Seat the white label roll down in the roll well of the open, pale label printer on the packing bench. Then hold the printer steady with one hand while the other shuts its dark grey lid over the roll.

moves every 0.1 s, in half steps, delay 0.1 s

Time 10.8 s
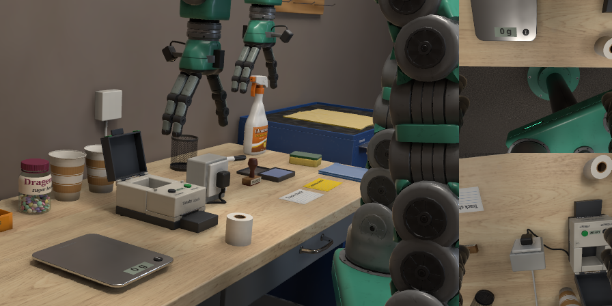C512 R517543635500600500443500418126t500425646i512574647m488574647e568467598 L488552541500600500558500582126t500575645i512426647m488426647e539472505

hold
R499502494t500501500i500499500m500499500
R499506484i500499500m500499500
R494514465
R489524443500498500500t500508503i500494502m500494502
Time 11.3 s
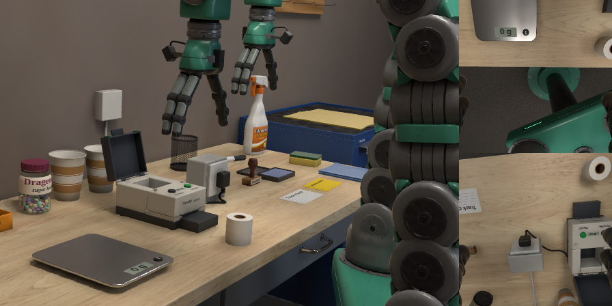C512 R517544633500600500443500418126t500426646i512573647m488573647e568467597 L488552541500600500558500582126t500575645i512426647m488426647e540472505

R489536431t500502500i500498500m500498500
R490544427t500503499i500496499m500496499
R492548428498498500500t500501498i500498499m500498499
R494548426t500503499i500497499m500497499e500516449
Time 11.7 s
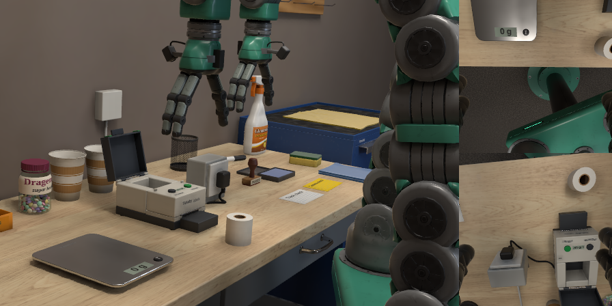C512 R515553618500600500443501418121t500430646i512568647m488568647e568469587 L488552541500600500558500582126t500575645i512426647m488426647e540472505

R495548430500498502500t500504500i500496500m500496500
R496554437t500504500i500495500m500495500
R493558442498498500500t500508500i500495500m500495500
R495560444498498500500t500503500i500495500m500495500
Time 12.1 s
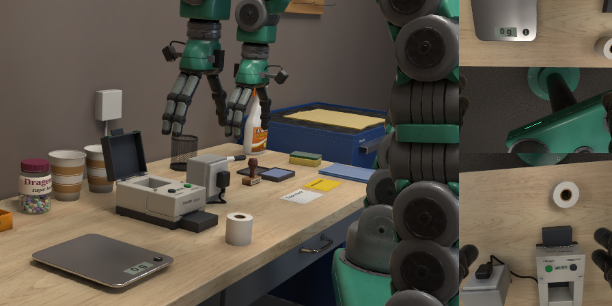C512 R513564603500600501444501417111t500435646i512563647m488563647e567473577 L488552541500600500558500582126t500575645i512426647m488426647e540472505

R494560448t500507500i500495500m500495500
R496560453498498502500t500501500i500495500m500495500
R495566459t500506500i500495500m500495500e481526481
R494570465t500501500i500495500m500495500
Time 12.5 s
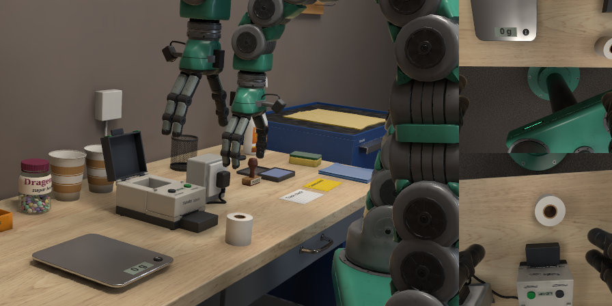C512 R512578592500600500446500416099t500441646i512557647m488557647e564478572 L488552541500600500558500582126t500575645i512426647m488426647e540472505

R494572473t500502500i500495500m500495500
R498568475500500500500t500502500i500495500m500495500
R499554484t500503500i500497500m500497500
R499538492t500504500
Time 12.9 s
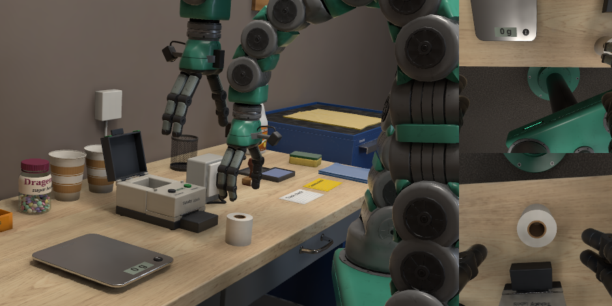C512 R511594586501600500446500416091t500444646i512552647m488552647e558484569 L488552541500600500558500582126t500575645i512426647m488426647e540472505

R499522496t500504500
Rt500505500i500495500m500495500
Rt500511500i500490500m500490500
Rt500501500i500498500m500498500
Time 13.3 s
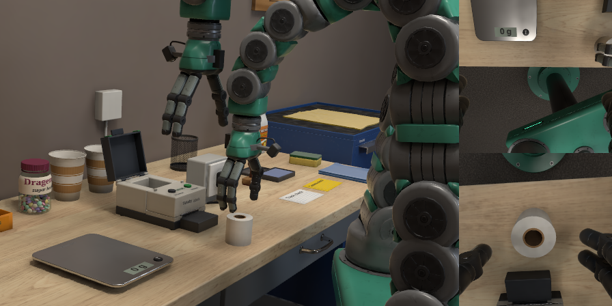C512 R511598585500600500446500416083t500449646i512549647m488549647e555486569 L488552541500600500558500582126t500575645i512426647m488426647e540472505

Ri500503500m500503500
R498504500
R498512500t500499500i500502500m500502500
R500520500
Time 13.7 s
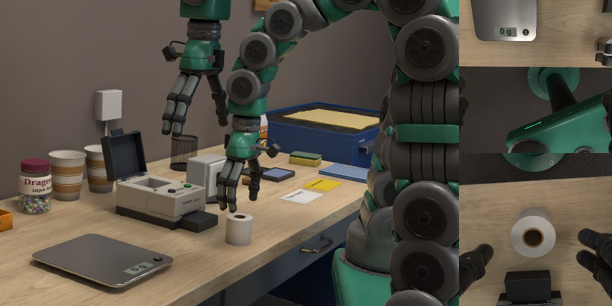C512 R511598585500600500446500416083t500449646i512549647m488549647e555486569 L488552541500600500558500582126t500575645i512426647m488426647e540472505

R500526500t500501500
R500528500t500503500i500498500m500498500
R502528500t500507500i500495500m500495500
R502526500t500502500i500498500m500498500
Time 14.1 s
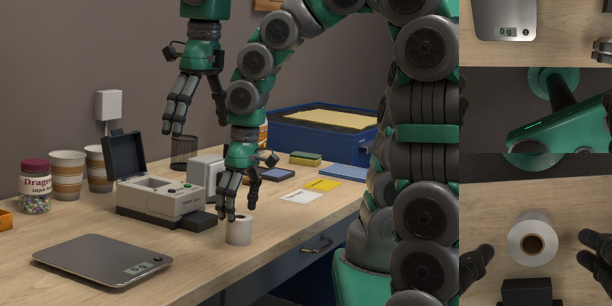C512 R510604585500600500446500416080t500451646i512548647m488548647e552488570 L488552541500600500558500582126t500575645i512426647m488426647e540472505

R500520500t500507500i500494500m500494500
R500512500t500498500i500501500m500501500
hold
R500502500
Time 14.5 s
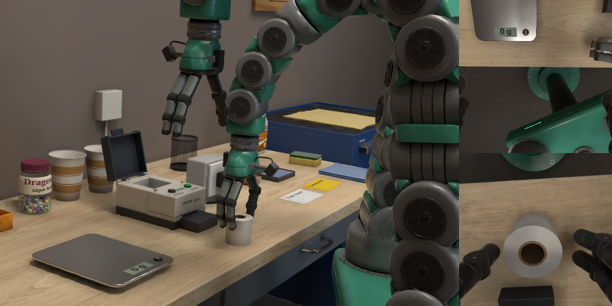C512 R511608586500600500446500416073t500455646i512545647m488545647e549490572 L488552541500600500558500582126t500575645i512426647m488426647e540472505

R500500500
Ri500499500m500499500
Rt500504500i500495500m500495500
hold
Ri500495500m500495500
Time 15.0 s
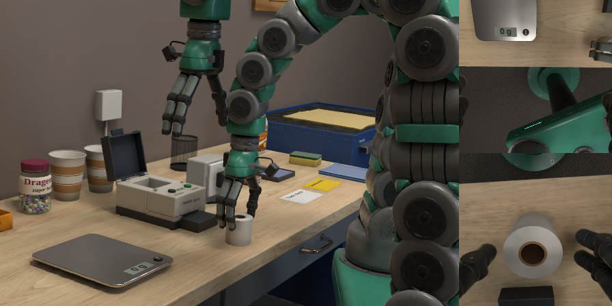C512 R511608586500600500446500416075t500453646i512545647m488545647e549490572 L488552541500600500558500582126t500575645i512426647m488426647e540472505

Rt500504500i500495500m500495500
Rt500504500i500495500m500495500
Rt500504500i500495500m500495500
Rt500505500i500495500m500495500
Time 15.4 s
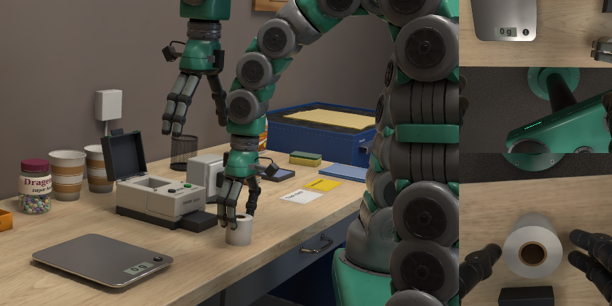C512 R511608586500600500446500416064t500458646i512539647m488539647e549490572 L488552541500600500558500582126t500575645i512426647m488426647e540472505

Rt500505500i500495500m500495500
Rt500505500i500495500m500495500
Rt500500499i500495500m500495500
Ri500495500m500495500
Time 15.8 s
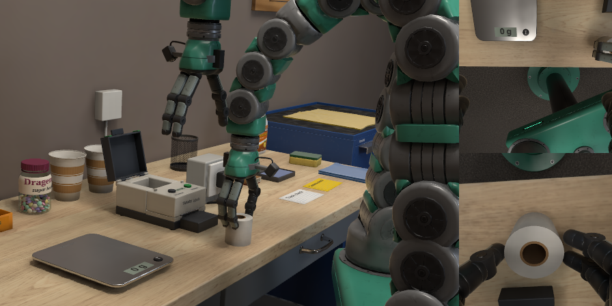C512 R511608586500600500446500416054t500463646i512534647m488534647e549490572 L488552541500600500558500582126t500575645i512426647m488426647e540472505

Ri500495500m500499500
Ri500495500m500501500
Rt500504500i500499499m500498499
Rt500509499i500496499m500494499
Rt500513498i500493498m500491498
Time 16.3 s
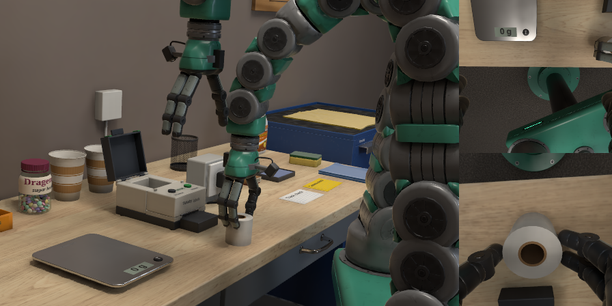C512 R511608586500600500446500416051t500462645i512530647m488531646e549490572 L488552541500600500558500582126t500575645i512426647m488426647e540472505

Ri500492498
R500494500t500511498i500491498m500491498
R500486498
R498474500
R498464502
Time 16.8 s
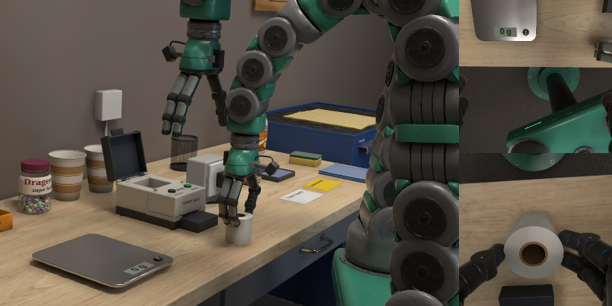C512 R511607585500600500446500416049t500464645i512530646m488530646e550490571 L488552541500600500558500582126t500575645i512426647m488426647e540472505

R493454503e520484487
R491450503
R480446511
R466442521
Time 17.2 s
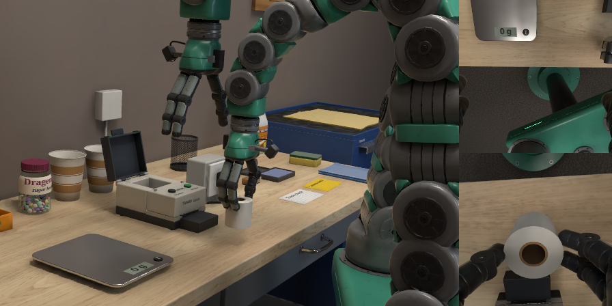C512 R510597586500600500446500416049t500464645i512530646m488530646e555486569 L488552541500600500558500582126t500575645i512426647m488426647e539472505

R459446528
R454452533
R456466535
R455480537
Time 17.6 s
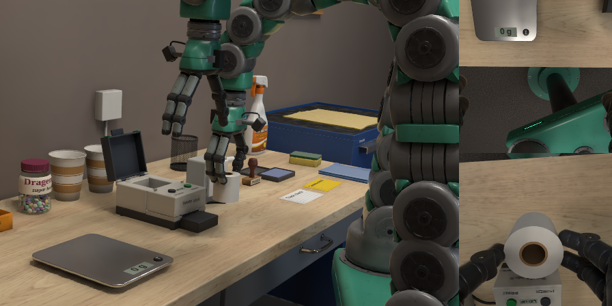C512 R501585591500600500446500416049t500464645i512530646m488530646e551482572 L488552541500600500558500582126t500575645i512426647m488426647e540472505

R453490539
R447492540
R444494544
R446498544e451508528
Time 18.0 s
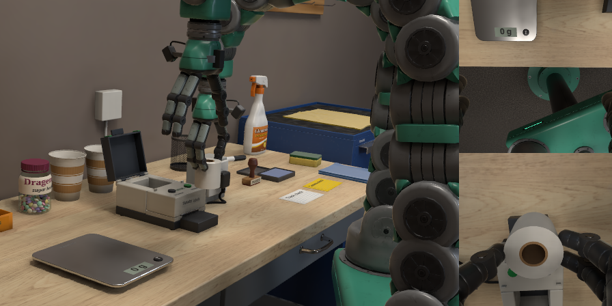C512 R491582600501600499446500416049t500464645i512530646m488530646e542481579 L488552541500600500558500582126t500575645i512426647m488426647e540472505

R445500542
R446500542
R445500542
R445504540
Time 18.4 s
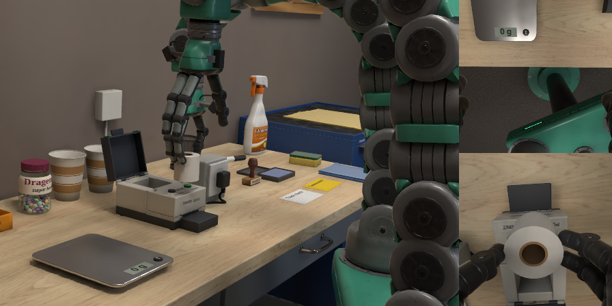C512 R479581609501600499446500416049t500464645i512530646m488530646e531483587 L488552541500600500558500582126t500575645i512426647m488426647e540472505

R445508536
R444512533
R453516529
R463514526
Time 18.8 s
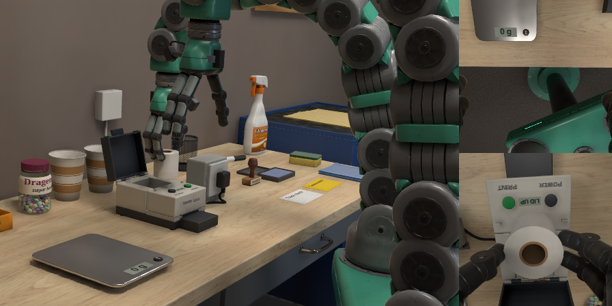C512 R467583617501600499446500416049t500464645i512530646m488530646e519487595 L488552541500600500558500582126t500575645i512426647m488426647e540472505

R472512520
R484508512
R493504507
R498500502
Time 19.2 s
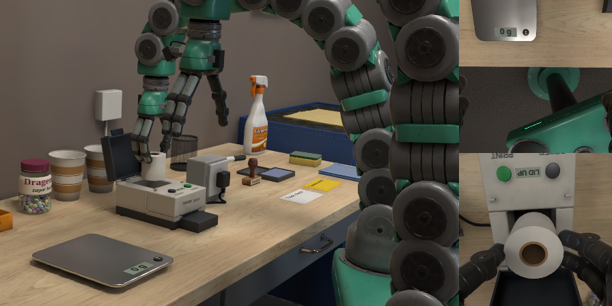C512 R460585622500600499446500416049t500464645i512530646m488530646e513490599 L488552541500600500558500582126t500575645i512426647m488426647e540472505

hold
hold
R500500500
R500502502
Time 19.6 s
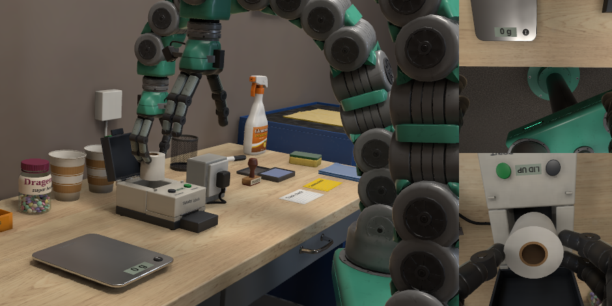C512 R460585622500600500446500416049t500464645i512530646m488530646e513490600 L488552541500600500558500582126t500575645i512426647m488426647e540472505

R499506504
R499508506
R499510504
R500510502
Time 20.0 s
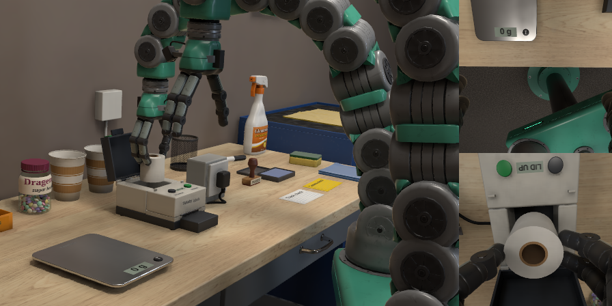C512 R460587623500600500446500416049t500464645i512530646m488530646e513491600 L488552541500600500558500582126t500575645i512426647m488426647e539472505

R498510502
R498510502
R500512500
R502512500
